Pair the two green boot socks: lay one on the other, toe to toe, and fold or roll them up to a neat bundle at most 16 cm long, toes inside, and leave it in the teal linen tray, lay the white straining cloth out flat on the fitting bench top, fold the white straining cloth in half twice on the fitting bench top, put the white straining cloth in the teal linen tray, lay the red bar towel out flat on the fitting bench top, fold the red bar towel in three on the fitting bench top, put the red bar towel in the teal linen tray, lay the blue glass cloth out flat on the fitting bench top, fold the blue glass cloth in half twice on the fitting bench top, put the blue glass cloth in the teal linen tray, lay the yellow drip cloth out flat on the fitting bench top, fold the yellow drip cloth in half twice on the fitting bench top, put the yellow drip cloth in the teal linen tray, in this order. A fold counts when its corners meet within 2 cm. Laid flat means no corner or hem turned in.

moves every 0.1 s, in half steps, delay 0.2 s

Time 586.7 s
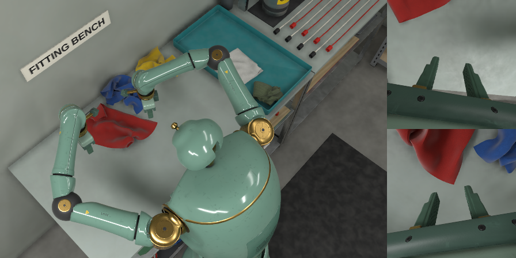C561 R460869473501600500477500597045e535795483 L405845420498600500564502423047e413808344

R506536488500536500500 L515494466500496500497
R506538488503532500497 L514494465505494496497
R505540486502528499500 L514492462510492493497
R503540488500524500500e455562496 L516486455513490488497
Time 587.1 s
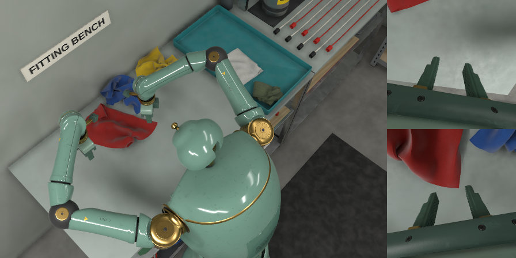C561 R460877472502600500505500600048e533795482 L407844412498600500568501426042e412807337

R503538490500520500497e461572502 L517482447515490484497
R503538490500518500500 L516480445516490485500
R504536489500516500500 L517480447516490485500
R504530489501512502500 L515484456513494488500
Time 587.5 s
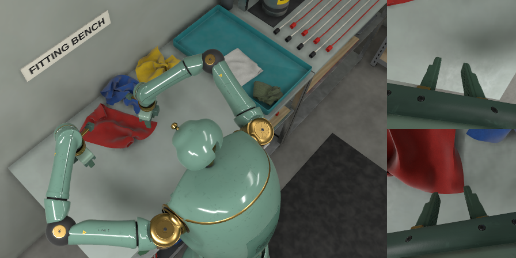C561 R459885471502600500524499597042e531799482 L409842403506599509573502432036e412809324

R504522492500508500500 L510488470508496491500
R505512494 L508492484504498495500
hold
hold
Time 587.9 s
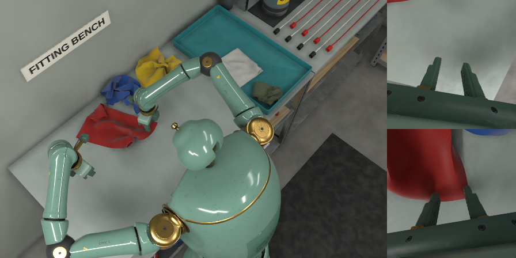C561 R459891470502600500534499594042e529802482 L412839394513597519577502436036e413812311

hold
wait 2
R508500494 L504494499
hold
hold
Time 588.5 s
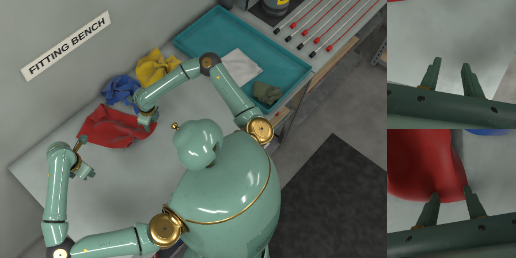C561 R458892470502600500534500594042e528803482 L412839393514597519577501436036e413812310

hold
R505504494
R505506494501498502500
R507508492
R508508494
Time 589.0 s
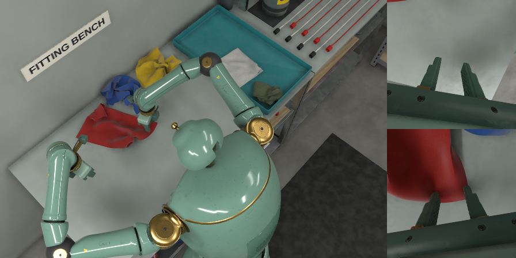C561 R458892470502600500534499594042e528803482 L412839393514597519577501436036e413812310

R508506494
hold
hold
hold
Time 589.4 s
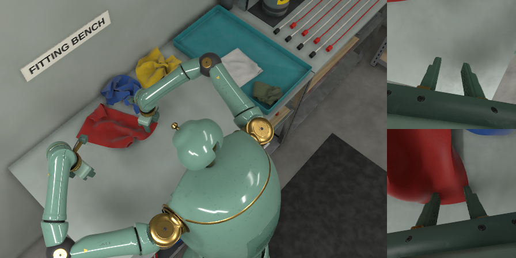C561 R458893470501600500534499594042e528803482 L412839393514597519577501436036e413812310

R505502494
R505504494
R507506492
R508508494
R508510494
L504498499
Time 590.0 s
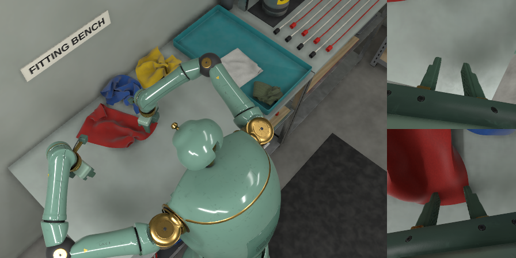C561 R458894470501600500534499594042e528804482 L412839393514597519577501436036e413812310

R508508494500498500497
hold
R508506494500500500497
R508506494502500499497
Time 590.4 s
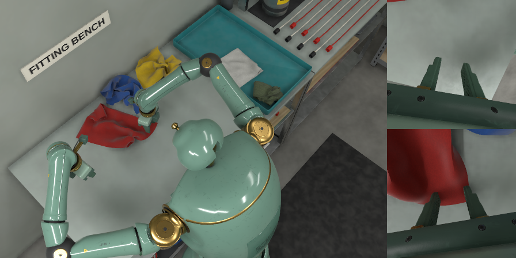C561 R458894470500600500534500594041e528804482 L412839393514597519577501436036e413812310

hold
hold
R506508495499498498497
hold
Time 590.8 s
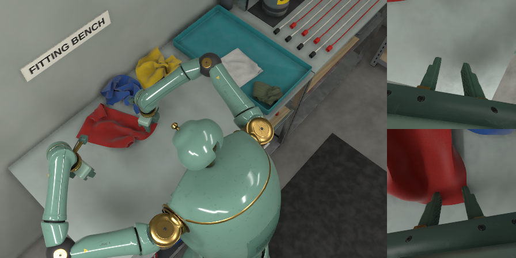C561 R458894469500600501534499594036e528803482 L412839393514597519577501436036e413812310

R509506496500500500497
hold
R508508494502498499497
hold
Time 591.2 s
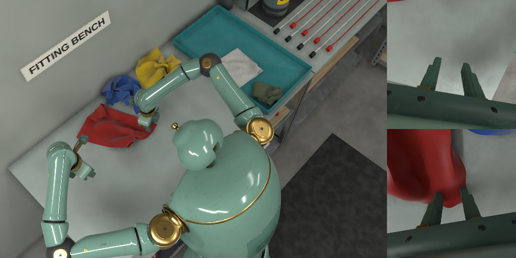C561 R458894469500600500534500594031e529804482 L412839393514597519577502436036e413812310

R508506494500500500497
hold
R506508495499498498497
hold
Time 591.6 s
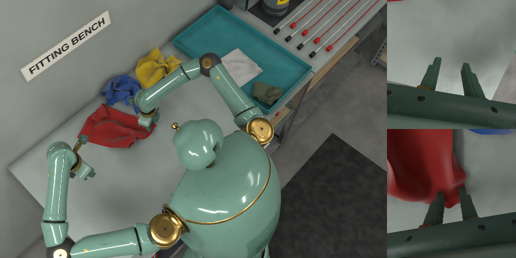C561 R459894469500600501534499594026e529804482 L412839393514597519577501436036e413812310

R508506494
hold
R506506495502500499497
hold
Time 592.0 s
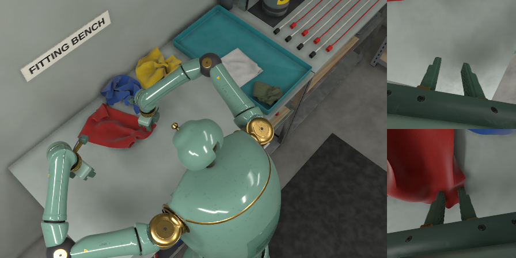C561 R459894469500600500534500594023e529804482 L412839393514597519577502436036e413812310

R508508494500498500497
R508508494500498500500
hold
R508506494
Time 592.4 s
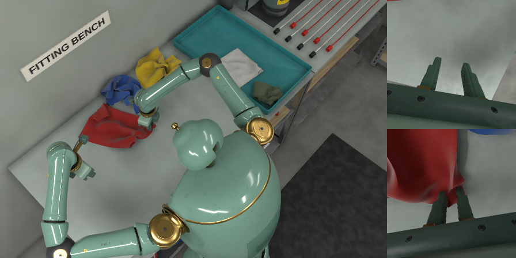C561 R458894469500600500534500594018e528804482 L412839393514597519577502436036e413812310

R508506494500500500497
hold
R508508494502498499497
hold
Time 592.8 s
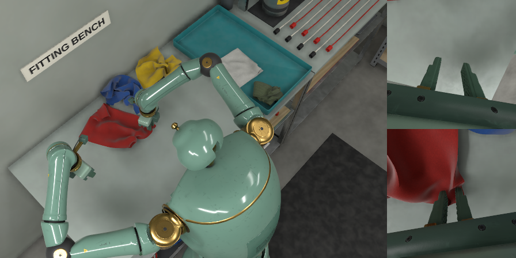C561 R459894469500600500534500594015e529804482 L412839393514597519577501436036e413812310

R506506495499500498497
R508506497499500498500
R508508497
hold
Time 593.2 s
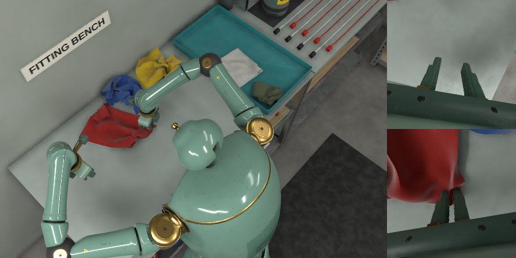C561 R458894469500600500535500594009e528804482 L412839393514597519577502436036e413812310

R508506494500498500497
hold
R508508494500500500503
hold
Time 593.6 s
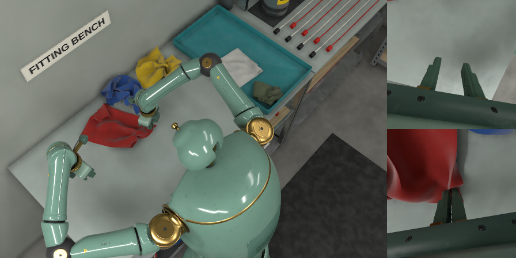C561 R459894469500600500534500594004e529804483 L412839393514597519577501436036e413812310

R508506494502498499497
hold
R508508494
hold
R506506495499500498500
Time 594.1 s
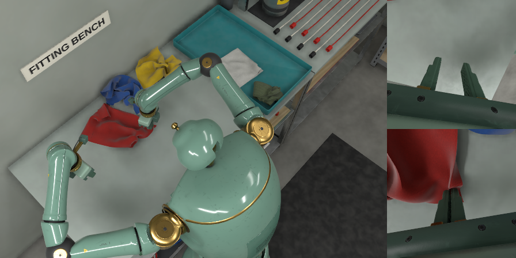C561 R459894469500600501534499594002e529804482 L412839393514597519577501436036e413812310

hold
R508508494500500500507
hold
hold
hold
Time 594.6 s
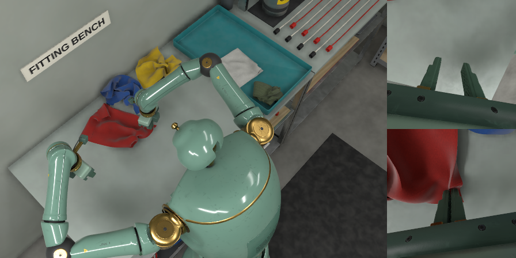C561 R459894469500600500534500594003e529804483 L412839393514597519577502436036e413812310

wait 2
R512500486499494498500
R516490475499490498500
R520476460500486500500
R526466448502482499500
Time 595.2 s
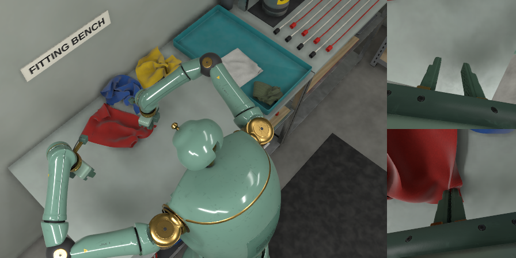C561 R459893469500600500533500594003e529804483 L412839393514597519577501436036e413812310

R527456442500478497500
R523452445499476498500
R521446454499476498500
R523440460500476500500
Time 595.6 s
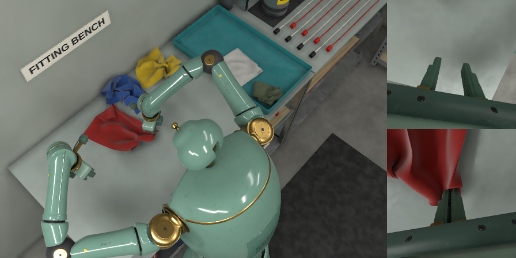C561 R463886459501600501521499598003e530798482 L412839393514597519577501436036e413812310

R525436466500478500500
R527432470500478500500
R531428472499478498500e505488496
R534424475499478498500
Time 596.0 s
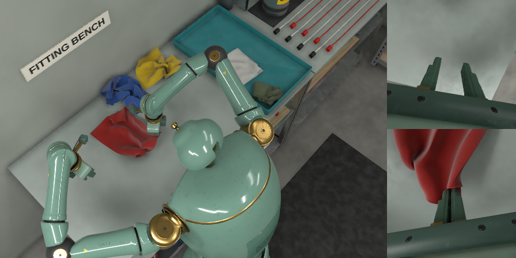C561 R468874451501600501503499600003e534790480 L412839393514597519577501436036e413812310

R530426480500478500500
R524434485500482500500
R517444490499486498500
R514458495499490498500
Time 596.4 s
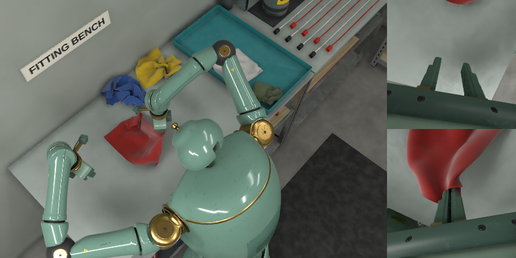C561 R474859446501600501487499599003e541782478 L412839393514597519577501436036e413812310

R508478497
R505492496
hold
hold
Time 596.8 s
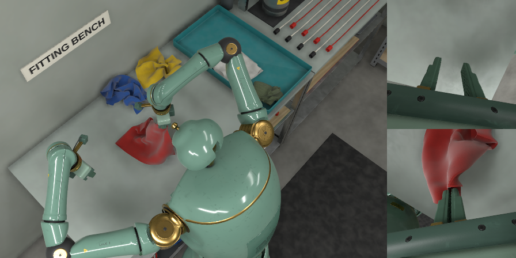C561 R477850445501600501479500598003e544778477 L412839393514597519577501436036e413812310

hold
hold
hold
hold
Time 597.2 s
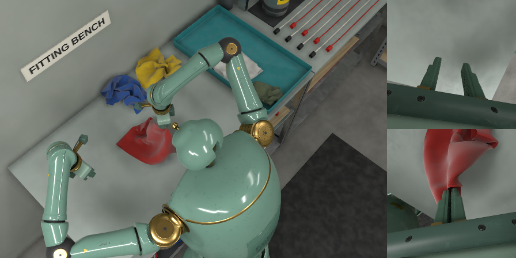C561 R477850445501600501479500598003e544778477 L412839393514597519577501436036e413812310

hold
hold
R502500496
L504498499
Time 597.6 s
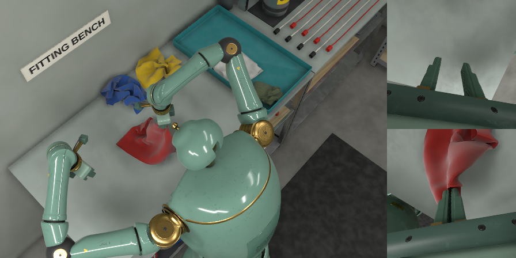C561 R477850445501600501479500598003e544778477 L412839393514597519577501436036e413812310

Re470526507 Le489512546
Re470522507 Le491508544
R504500495e470522507 L504498499e492504543
Re469522508 Le494502542
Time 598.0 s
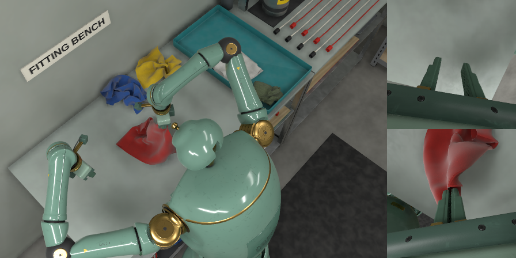C561 R477850445501600501479500598003e544778477 L412839393514597519577501436036e413812310

Re470522507 L503500500e494500542
Re469518506 Le496498541
Re469520506 Le497498542
Re471516504 L504498499e498494541
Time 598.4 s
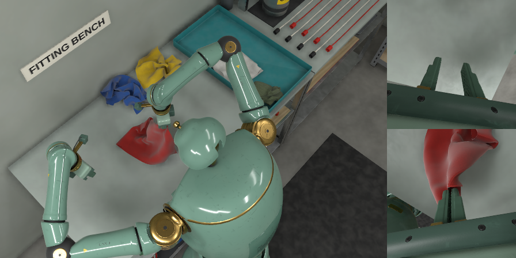C561 R477850445501600501479500598003e544775477 L412839393514597519577501436036e414810309

R503502498e470518503 Le498494541
Re471516502 Le500492543
Re470516500 Le500490543
Re472518499 Le501492544
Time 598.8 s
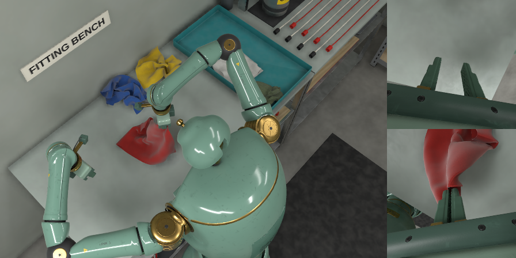C561 R477850445501600501479500598003e543772476 L412839393514597519577501436036e416807308

Re472518499 L506498498e501492544
R502500496e473518498 L507498500e501490544
Re473520498 L509498498e500492547
Re473520498 L509498498500502500500e502494549
